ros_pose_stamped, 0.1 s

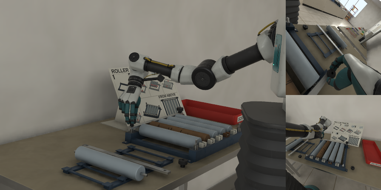R 542 -380 93, 1 0 -100, 21 98 0, 27, tips 17 25 125, 25 66 126, 8 67 126, -10 43 56, -22 42 51. Base. Camera 328 1306 532, 10 -98 -19, -99 -11 5
pose: {position: {x: 0.5419, y: -0.3802, z: 0.0925}, orientation: {x: 0.104, y: 0.995, z: 0.002, w: 0.003}}
gripper: {position: 0.0268}
thumb: {thumb_x: 0.0175, thumb_y: 0.0250, thumb_z: 0.1247}
index: {index_x: 0.0245, index_y: 0.0662, index_z: 0.1256}
middle: {middle_x: 0.0080, middle_y: 0.0675, middle_z: 0.1258}
ring: {ring_x: -0.0100, ring_y: 0.0433, ring_z: 0.0560}
little: {little_x: -0.0219, little_y: 0.0418, little_z: 0.0511}
base: {forward: 0.0000, left: 0.0000, turn_left: 0.000}

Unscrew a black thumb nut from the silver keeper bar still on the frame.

pose: {position: {x: 0.5429, y: -0.3797, z: 0.0920}, orientation: {x: 0.105, y: 0.994, z: 0.002, w: 0.001}}
gripper: {position: 0.0408}
thumb: {thumb_x: 0.0155, thumb_y: 0.0160, thumb_z: 0.1237}
index: {index_x: 0.0235, index_y: 0.0762, index_z: 0.1246}
middle: {middle_x: 0.0080, middle_y: 0.0775, middle_z: 0.1248}
ring: {ring_x: -0.0100, ring_y: 0.0423, ring_z: 0.0580}
little: {little_x: -0.0219, little_y: 0.0408, little_z: 0.0521}
base: {forward: 0.0001, left: -0.0001, turn_left: 0.000}
